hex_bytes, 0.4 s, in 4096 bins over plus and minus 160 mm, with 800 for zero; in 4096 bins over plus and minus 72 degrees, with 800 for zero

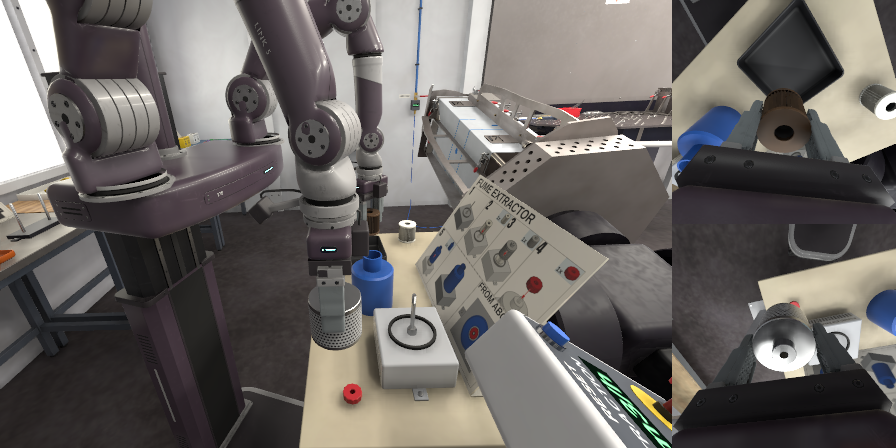R -14 274 353, 0 100 0, 3 0 100, 72. L 78 358 812, -1 100 0, 74 1 68, 54. Base. Camera 1348, -2 41 91, 100 4 0

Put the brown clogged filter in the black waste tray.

7FC8087FF80080080055E944889A16800800800864800800800
